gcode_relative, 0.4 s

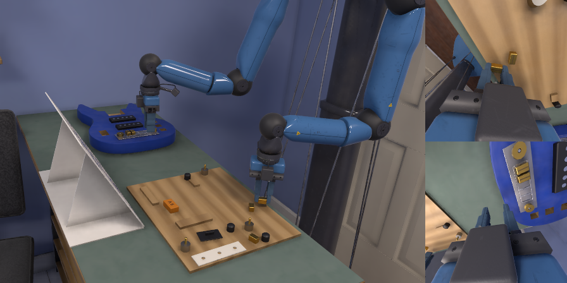R 449 -416 109, 0 0 -100, -39 -92 0, 32. L 375 73 39, 0 0 -100, 69 -73 0, 24. Base. Camera 1203 725 652, -63 -67 -40, -75 66 7

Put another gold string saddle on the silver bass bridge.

T1 G91 G1 X-5.8 Y75.4 Z-0.4 A0.1 B0.1 C-2.8 S31.8
T2 G91 G1 X10.0 Y40.7 Z54.1 A-0.2 B-0.2 C-4.3 S10.8
